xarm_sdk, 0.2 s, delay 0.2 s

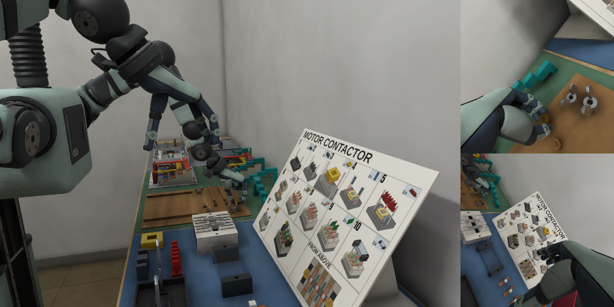R 368 -295 304, -1 0 -100, 95 30 0, 81, tips 13 -10 103, 18 89 104, 3 90 105, -11 90 102. L 536 150 14, 4 0 -100, -100 -4 -4, 13, tips 13 -27 104, 20 -52 105, 5 -51 105, -9 -34 52. Base. Camera 367 -780 394, 16 96 -23, 98 -17 -4
right.set_servo_cartesian([368.5, -295.2, 303.8, -179.7, -0.2, 107.5])
right.set_gripper_position(850)
right.move_thumb(12.5, -10.4, 103.3)
right.move_index(17.8, 89.0, 104.3)
right.move_middle(3.3, 89.6, 105.3)
right.move_ring(-10.5, 89.9, 102.2)
left.set_servo_cartesian([535.7, 150.0, 13.9, -177.6, -0.1, -87.7])
left.set_gripper_position(132)
left.move_thumb(12.5, -26.6, 104.2)
left.move_index(20.1, -52.4, 105.5)
left.move_middle(5.4, -51.2, 104.7)
left.move_ring(-8.7, -33.6, 52.4)
base.move(0.0, 0.0, 0.0)

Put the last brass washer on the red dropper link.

right.set_servo_cartesian([368.6, -295.2, 303.7, -179.8, -0.2, 107.5])
left.set_servo_cartesian([535.1, 151.4, 20.2, -178.2, -0.1, -87.2])
left.set_gripper_position(3)
left.move_thumb(13.6, -35.5, 102.0)
left.move_index(18.9, -46.4, 104.0)
left.move_middle(5.2, -47.5, 103.6)
left.move_ring(-8.7, -34.6, 49.1)
